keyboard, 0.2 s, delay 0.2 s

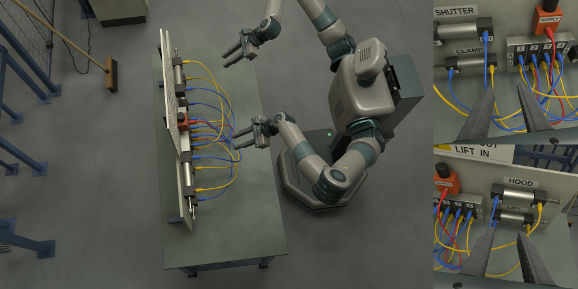R -15 1455 998, -70 71 -9, -12 0 99, 40. L 24 1554 646, -72 70 -2, -11 -9 99, 40. Base. Camera 2715, -4 93 38, 100 4 0

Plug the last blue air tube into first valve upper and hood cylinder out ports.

R> d1 L> d1 r1
